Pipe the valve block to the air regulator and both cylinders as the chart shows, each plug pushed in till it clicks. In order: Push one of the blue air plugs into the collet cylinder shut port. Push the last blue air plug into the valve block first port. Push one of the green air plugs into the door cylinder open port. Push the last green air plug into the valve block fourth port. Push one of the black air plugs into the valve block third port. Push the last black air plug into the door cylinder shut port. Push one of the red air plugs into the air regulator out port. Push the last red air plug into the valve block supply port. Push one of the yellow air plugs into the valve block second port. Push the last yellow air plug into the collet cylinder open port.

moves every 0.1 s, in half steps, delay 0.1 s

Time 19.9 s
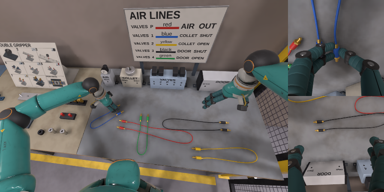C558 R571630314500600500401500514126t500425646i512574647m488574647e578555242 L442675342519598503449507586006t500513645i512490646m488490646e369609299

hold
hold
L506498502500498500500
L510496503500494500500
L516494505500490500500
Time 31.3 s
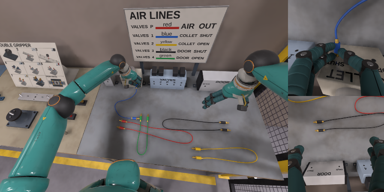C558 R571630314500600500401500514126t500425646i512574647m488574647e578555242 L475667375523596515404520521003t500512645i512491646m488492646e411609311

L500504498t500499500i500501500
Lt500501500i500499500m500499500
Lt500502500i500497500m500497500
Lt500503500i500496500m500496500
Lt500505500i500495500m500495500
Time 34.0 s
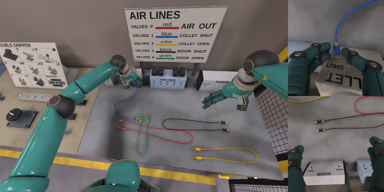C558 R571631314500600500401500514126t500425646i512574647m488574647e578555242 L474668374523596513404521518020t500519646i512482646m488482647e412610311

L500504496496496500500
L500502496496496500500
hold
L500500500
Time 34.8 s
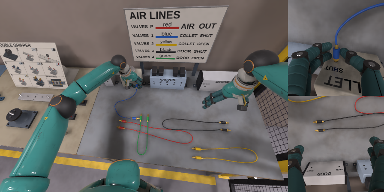C558 R571630314500600500401500514126t500425646i512574647m488574647e578555242 L474669374522597511403520514012t500515646i512486647m488486647e412610311

Lt500500499i500505500m500505500
Li500505500m500501500
Lt500494498i500503499m500504499
Lt500483493i500509496m500511495
Lt500474488i500515492m500517492
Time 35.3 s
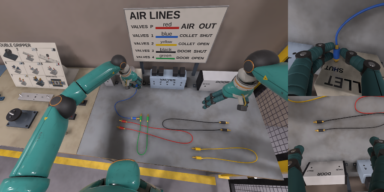C558 R571631314500600500401500514126t500425646i512574647m488574647e578555242 L474669374522597511403521515009t500515645i512489647m488488647e412610311

Lt500477488
Li500516493m500518492
Lt500478488i500516492
Li500517492m500518491
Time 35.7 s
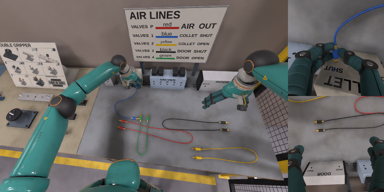C558 R571630314500600500401500514126t500425646i512574647m488574647e578555242 L474669374522597511403520515006t500512645i512489646m488488647e412610311

Lt500477488m500519491
hold
Lt500476487i500518491
Lm500520491
Lt500475486m500520490
Li500519491
hold
L500500502
L500500506
L499500508
L501500510
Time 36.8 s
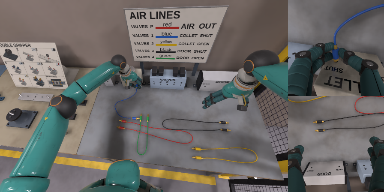C558 R571630314500600500401500514126t500425646i512574647m488574647e578555242 L474669374522597511403521515006t500512645i512489646m488488647e413610311

L501500512
L499500514
L499500516
L501500516
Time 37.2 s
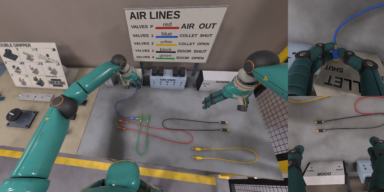C558 R571630314500600500401500514126t500425646i512574647m488574647e578555242 L474669374522597510403520515006t500512645i512489646m488488646e415610310

L501500518
L501500518
L500500520
hold
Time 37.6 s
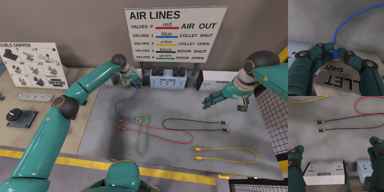C558 R571630314500600500401500514126t500425646i512574647m488574647e578555242 L475669374522597510403520515006t500512645i512489646m488488646e416610310

L500500520
hold
hold
hold
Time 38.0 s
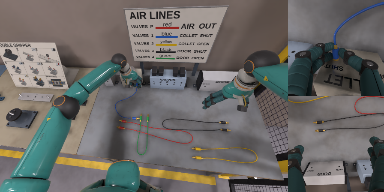C558 R571630314500600500401500514126t500425646i512574647m488574647e578555242 L475669375522597510403520515006t500512645i512489646m488488646e416610310

hold
L501500510
L500500506
L500502502
L500502500
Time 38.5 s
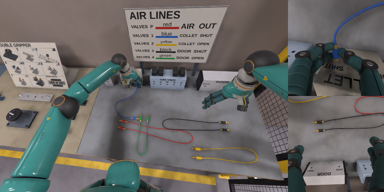C558 R571630314500600500401500514126t500425646i512574647m488574647e578555242 L474669375522597511403520515006t500512645i512490646m488488646e415610311

L500502500
hold
hold
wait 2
L500500498
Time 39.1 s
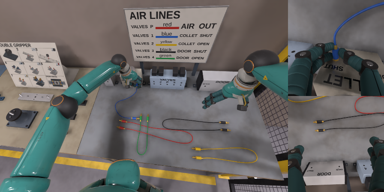C558 R571631314500600500401500514126t500425646i512574647m488574647e578555242 L474669375522597511403521515006t500512645i512490646m488488646e414610310

L500500496
hold
hold
hold
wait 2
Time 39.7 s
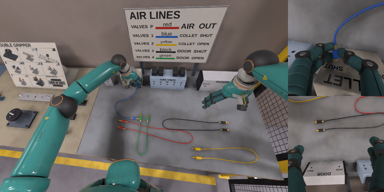C558 R571631314500600500401500514126t500425646i512574647m488574647e578555242 L474669375522597512403520515006t500512645i512490646m488488646e414610311

R500494498 L500500500
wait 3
Lt500477487i500517491m500519491
Lt500486493i500509495m500511495
Lt500501499i500498499m500499499
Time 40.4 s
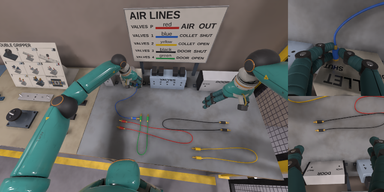C558 R571630314500600500401500514126t500425646i512574647m488574647e578555242 L474669375522597511403521515006t500512645i512489646m488488646e414610310

Lt500508501i500492501m500494500
Lt500509501i500492501m500494500
Lt500508501i500492501m500494500
Lt500503500i500497500m500497500
Lm500499500
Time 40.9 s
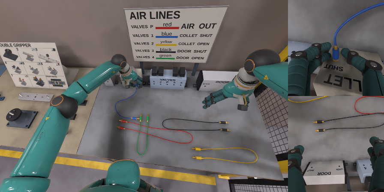C558 R571630314500600500401500514126t500425646i512574647m488574647e578555242 L474669375522597511403520515022t500521646i512481647m488481646e414610311

Lt500499500i500501500
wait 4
L500494500
L500488500
L500490500
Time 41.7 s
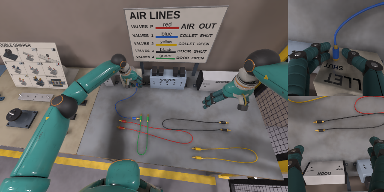C558 R571630314500600500401500514126t500425646i512574647m488574647e578555242 L474668375522597511403521515022t500520645i512481647m488481646e414609311

hold
hold
L500498498
L498496496
L494490494
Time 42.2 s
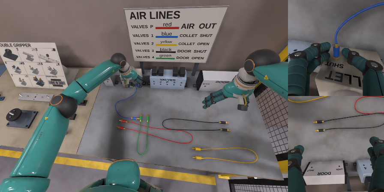C558 R571630314500600500401500514126t500425646i512574647m488574647e578555242 L474667375522597511403521515022t500520645i512481647m488481646e413609311

L494484494
L495478492
L495478486500502500500
L494480479500508502500
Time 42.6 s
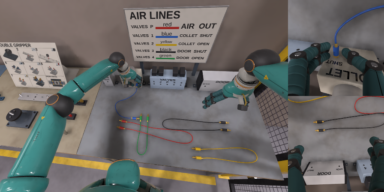C558 R571630314500600500401500514126t500425646i512574647m488574647e578554242 L473663373522597511403520515022t500520645i512481647m488481646e409607311

L492482473500518502500
L493484467502528504500
L493490465502532504500
L495496465502534504500
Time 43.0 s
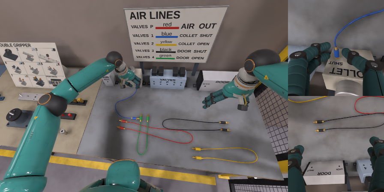C558 R571630314500600500401500514126t500425646i512574647m488574647e578555242 L472660368522597510405518527022t500520645i512481647m488481646e405605311

L496500468502536504500
L498500468502536504500
L496500470502536506500
L496502468502536506500
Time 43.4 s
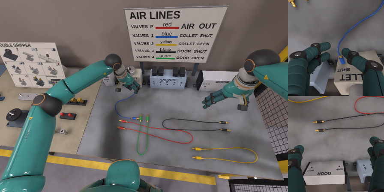C558 R571630314500600500401500514126t500425646i512574647m488574647e578555242 L471659359520598505417514554022t500520645i512481647m488481646e400605310

L496504468502536504500
L496504468502534504500
L496502468502534504500
L498502468502536504500
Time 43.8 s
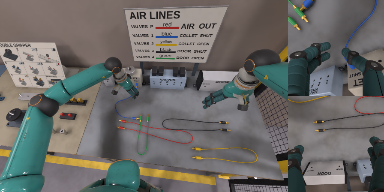C558 R571630314500600500401500514126t500425646i512574647m488574647e578555242 L470660353518598502431511572022t500520645i512481647m488481646e398605310

L498504468502536506500
L498506468502536506500
L498506468504536504500
L499510466502534504500
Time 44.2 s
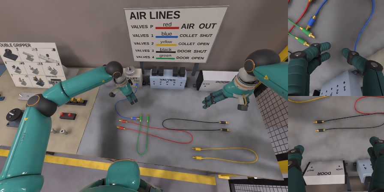C558 R571630314500600500401500514126t500425646i512574647m488574647e578555242 L469661346514599500453507588022t500520645i512481647m488481646e396605310

L501510466502534504500
L503512466502536504500
L503514466502536506500
L501516466502536506500
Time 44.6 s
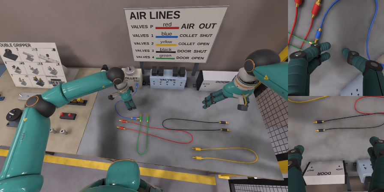C558 R571630314500600500401500514126t500425646i512574647m488574647e578555242 L469663339511599498478504597022t500520645i512481647m488481646e394605309

L501516466504534504500
L502518468502532504500
L502520470502530504500
L502518474502522502500
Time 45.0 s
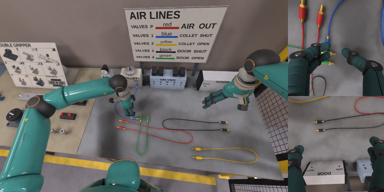C558 R571630314500600500401500514126t500425646i512574647m488574647e578555242 L469667331507600498503502600022t500520645i512481647m488481646e394607309

L502514478500510500500
L501512482500504500500
L501510488
hold
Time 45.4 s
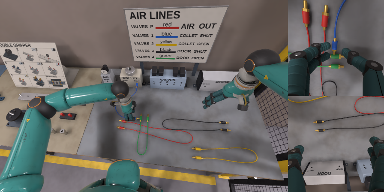C558 R571630314500600500401500514126t500425646i512574647m488574647e578555242 L470670326505600498514501599022t500520645i512481647m488481646e394608309

hold
L500500500
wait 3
L500502500
L500504500
L500504500
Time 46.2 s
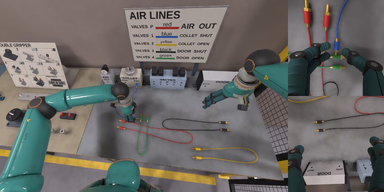C558 R571630314500600500401500514126t500425646i512574647m488574647e578555242 L470671326505600498514501599022t500520645i512481647m488481646e394609309

hold
hold
L500504500
L500506500
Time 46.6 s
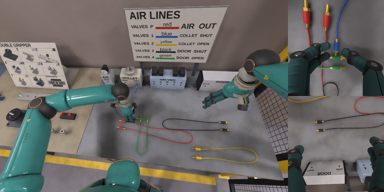C558 R571630314500600500401500514126t500425646i512574647m488574647e578555242 L470672326505600498514501599022t500520645i512481647m488481646e394609309

L502510500
L502512500
L500514500500502500500
L500514500
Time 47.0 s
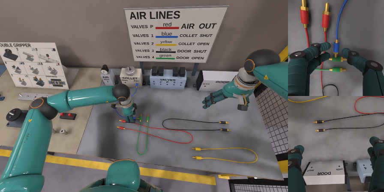C558 R571630314500600500401500514126t500425646i512574647m488574647e578555242 L470674326505600498514501599022t500520645i512481647m488481646e394610309

L502514500
L502514500
L500516500
L498516500
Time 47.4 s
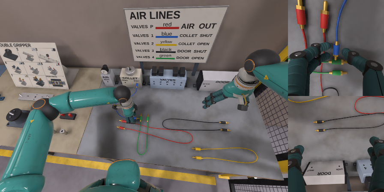C558 R571630314500600500401500514126t500425646i512574647m488574647e578555242 L470677326505600498515501599022t500520645i512481647m488481646e395612309

L500512500
L500508500
hold
Lt500496500i500504500m500503500
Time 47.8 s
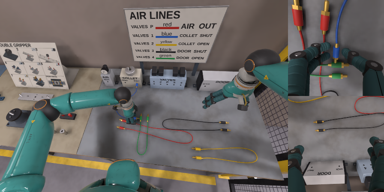C558 R571630314500600500401500514126t500425646i512574647m488574647e578554242 L470679326505600498515501599022t500520645i512482646m488481646e395613309

Lt500495500i500505500m500504500
Lm500504500
L500504500t500495500i500505500m500504500
L500504502500500500500t500495500i500505500m500504500
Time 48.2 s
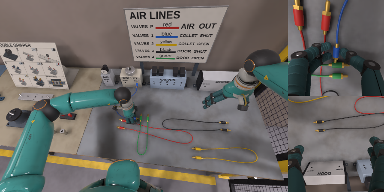C558 R571630314500600500401500514126t500425646i512574647m488574647e578555242 L470679325505600498515501599014t500515646i512483647m488485646e395613309

Lt500495500i500506500m500504500
Lt500501500m500500501
Lt500501500i500507500
Li500507499m500500499
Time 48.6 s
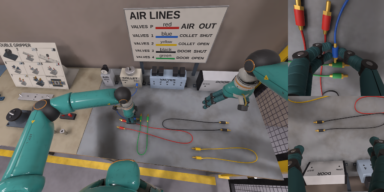C558 R571630314500600500401500514126t500425646i512574647m488574647e578555242 L470678325505600498515502599012t500513646i512484648m488486647e395613309

Li500508499m500500499
Li500509499
hold
Li500508499
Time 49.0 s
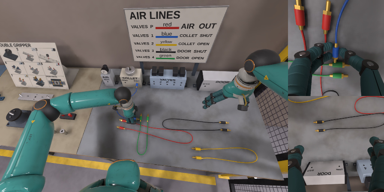C558 R571630314500600500401500514126t500425646i512574647m488574647e578555242 L470678325505600498515502599011t500514646i512486648m488486646e395613309

Li500509498
Lt500498499i500505498
Lt500489495i500512495m500507497
Lt500479490i500518491m500515494
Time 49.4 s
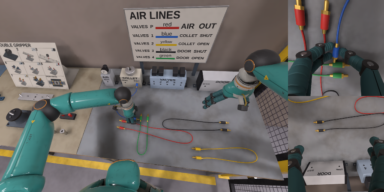C558 R571630314500600500401500514126t500425646i512574647m488574647e578555242 L470678325505600498515502599009t500513645i512488648m488486646e395613309

L500506502t500474485i500523488m500520491
Lt500476486i500523489
Lt500477487
hold
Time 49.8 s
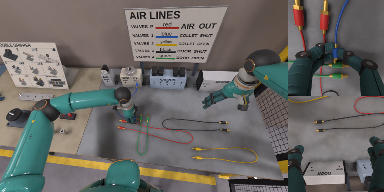C558 R571630314500600500401500514126t500425646i512574647m488574647e578555242 L470679325505600498515501599004t500510644i512489647m488488645e395613309

hold
L500498502
L500492502
L500488502t500480490i500520491m500515494
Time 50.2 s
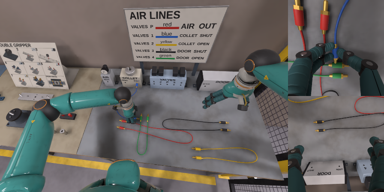C558 R571630314500600500401500514126t500425646i512574647m488574647e578555242 L470677326505600498515501599000t500505642i512494646m488491644e395612309

L500492500t500488494i500514493m500510496
L500490500t500493497i500510496m500506498
L500486500t500492496i500510495m500507497
L500492500t500506506i500498503m500498504
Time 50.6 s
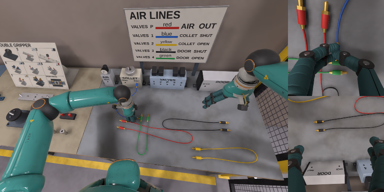C558 R571630314500600500401500514126t500425646i512574647m488574647e578555242 L470675326505600498515501599000t500501640i512498644m488495643e395611309

Lt500505505i500498502
Lm500499503
R500500500 Lt500501501i500502499m500501500
Lt500499500i500503499m500502499
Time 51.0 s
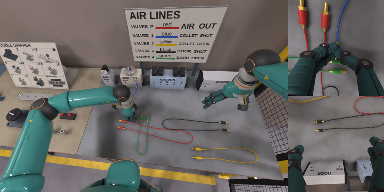C558 R571630314500600500401500514126t500425646i512574647m488574647e578554241 L470675326505600498515501599000t500504644i512496647m488494646e395611309

Lt500499500i500502499
Lt500505501i500497500m500497500
Lt500512501i500489500m500491500
Lt500516501i500486500m500488500
hold
Li500492500m500493500
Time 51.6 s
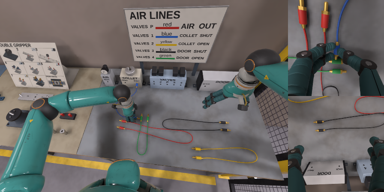C558 R571630314500600500401500514126t500425646i512574647m488574647e578554241 L470675326505600498515501599008t500513645i512489646m488488646e395611309

hold
hold
hold
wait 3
L500494500
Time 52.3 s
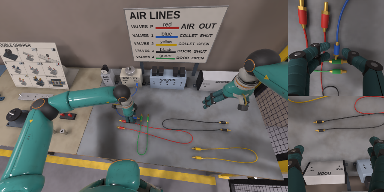C558 R571630314500600500401500514126t500425646i512574647m488574647e578554241 L470675326505600498515501599022t500520646i512481647m488481646e395611309

L500492500
hold
hold
hold
L502504500
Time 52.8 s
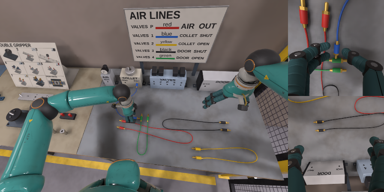C558 R571630314500600500401500514126t500425646i512574647m488574647e578554241 L470674326505600498515501599022t500520646i512481647m488481646e395610309

L506506500502502500500
L506510500502504500500
L504512502500504500500
L500514502
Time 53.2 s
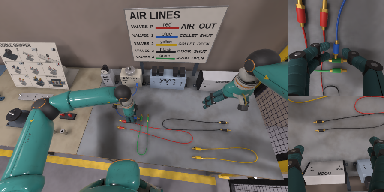C558 R571630314500600500401500514126t500425646i512574647m488574647e578554241 L471676326505600499517500599022t500520646i512481647m488481646e396611309

L500514500
L500514500
L500512500
L500508500
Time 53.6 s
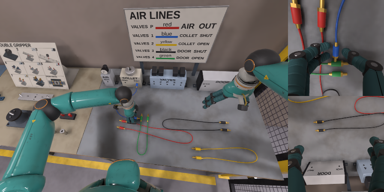C558 R571630314500600500401500514126t500425646i512574647m488574647e578554241 L471678326505600499517501599022t500520646i512481647m488481646e396613309

hold
Lt500495500i500504500m500504500
hold
Lt500495500i500505500m500504500
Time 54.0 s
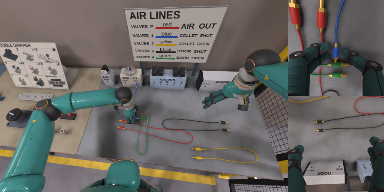C558 R571630314500600500401500514126t500425646i512574647m488574647e578554241 L471679326505600499517501599020t500519646i512481647m488482646e396613309

Lt500495500i500505500m500504500
L500502500t500495500i500505500m500504500
Lt500495500i500505500m500504500
Lt500499500i500506500m500502500
